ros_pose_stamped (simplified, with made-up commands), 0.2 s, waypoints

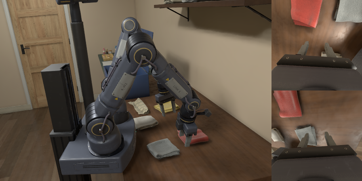R 410 -97 123, -8 28 -96, 25 -93 -29, 56. L 364 184 127, 13 0 -99, -91 -40 -12, 57. Base. Camera 280 -1063 711, -7 94 -33, 100 5 -8
right_pose: {position: {x: 0.4103, y: -0.0969, z: 0.1228}, orientation: {x: -0.981, y: -0.129, z: 0.020, w: 0.144}}
right_gripper: {position: 0.0556}
left_pose: {position: {x: 0.3636, y: 0.1843, z: 0.1273}, orientation: {x: -0.835, y: 0.545, z: -0.056, w: 0.038}}
left_gripper: {position: 0.0567}
base: {forward: 0.0000, left: 0.0000, turn_left: 0.000}

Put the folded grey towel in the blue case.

right_pose: {position: {x: 0.4246, y: -0.0916, z: 0.1221}, orientation: {x: -0.979, y: -0.129, z: 0.020, w: 0.157}}
left_pose: {position: {x: 0.3520, y: 0.1798, z: 0.1267}, orientation: {x: -0.797, y: 0.598, z: -0.071, w: 0.048}}
base: {forward: 0.0000, left: -0.0001, turn_left: 0.000}
